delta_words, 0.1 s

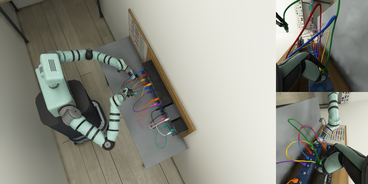R -12 1478 539, 70 71 4, -5 0 100, 4, tips 13 28 104, 13 50 105, 6 38 52. L 33 1607 733, 65 73 23, -40 7 91, 5, tips 12 -26 105, 13 -49 106, 6 -38 54. Base. Camera 2576, 2 94 35, 100 -2 0

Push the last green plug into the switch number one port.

R right 0 close 4t501511497i502489496m500500500 L right 5 away 1 tipaway 0 close 5t501490497i501509497m500500500 B500500500
